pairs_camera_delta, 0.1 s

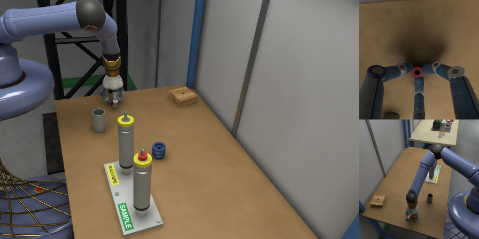R -303 -76 1404, -8 81 58, 98 18 -11, 19, tips 0 -21 143, 13 8 142, -14 8 141. Base. Camera 791, 9 -81 -58

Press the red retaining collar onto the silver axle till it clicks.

position x=+0 y=-1 z=-1 grip=-16 thumb thumb_x=+0 thumb_y=+7 thumb_z=-1 index index_x=-5 index_y=-4 index_z=-2 middle middle_x=+5 middle_y=-3 middle_z=-2 | base forward=+0 left=+0 turn_left=+0.0
